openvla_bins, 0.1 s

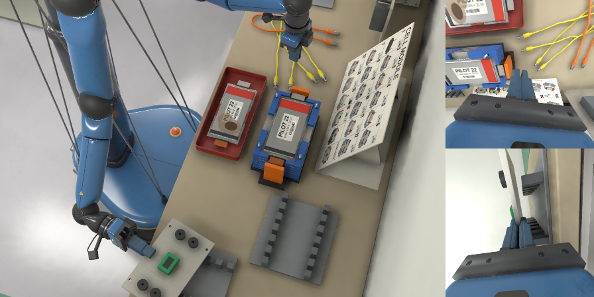R -196 282 1693, 84 47 -28, 2 49 87, 8. L 212 -272 1842, 6 51 86, 56 -73 40, 4. Base. Camera 1677, -2 -48 -87

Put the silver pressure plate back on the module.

128 127 128 128 129 128 1 128 128 128 128 128 128 19 128 128 128
